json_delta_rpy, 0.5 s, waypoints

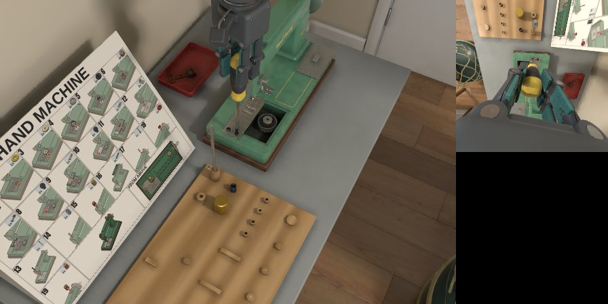R 888 32 242, 0 1 -100, 89 -46 0, 28. Base. Camera 727 606 840, 17 -54 -82, -96 -29 -1

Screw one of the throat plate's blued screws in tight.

{"arm": {"position": {"x": 2.2, "y": 1.4, "z": -3.3}, "rotation": {"roll": -0.5, "pitch": 0.7, "yaw": -61.1}, "grip": 0.00}}
